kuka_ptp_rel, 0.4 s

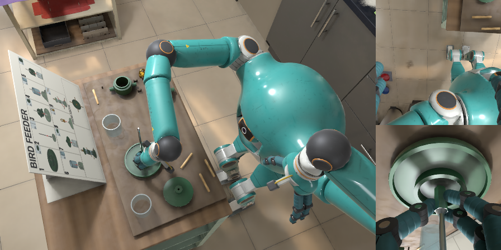R joints 134 35 -89 88 92 -102 48, 529 -39 51, 23 -38 -89, 86 51 0, 3, tips 0 -10 145, 12 14 146, -12 6 145. L joints 38 135 41 104 -28 115 -37, 262 264 314, 0 0 -100, 0 -100 0, 126, tips 0 75 145, 12 -74 147, -12 -74 147. Torso joints 380. Base. Camera 597 357 1019, -23 -41 -88, -93 37 7

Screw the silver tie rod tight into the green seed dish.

R: PTP_REL {A1 0.28, A2 9.24, A3 0.08, A4 15.86, A5 -7.49, A6 11.38, A7 -23.12}
R: GRIP(12.2)
R: SET_thumb({thumb_x 0.0, thumb_y -11.0, thumb_z 1.7})
R: SET_index({index_x 0.0, index_y 9.2, index_z 1.1})
R: SET_middle({middle_x 0.0, middle_y 7.5, middle_z 0.4})
L: PTP_REL {A1 -0.05, A2 -0.11, A3 -0.06, A4 0.24, A5 -0.03, A6 -0.15, A7 0.06}
SET_torso({t1 1.0})
